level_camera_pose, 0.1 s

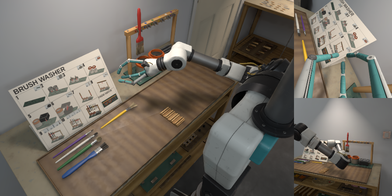R -115 685 807, -88 46 14, 5 -19 98, 28, tips 0 -22 198, 17 10 198, -17 10 198. Base. Camera 851, 1 72 70, 100 -2 0
R471671452412546514505481598028t500500500i500500500m500500500 B500500500

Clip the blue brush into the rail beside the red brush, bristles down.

R465675437419559501489483598039t500496501i506503502m494503502
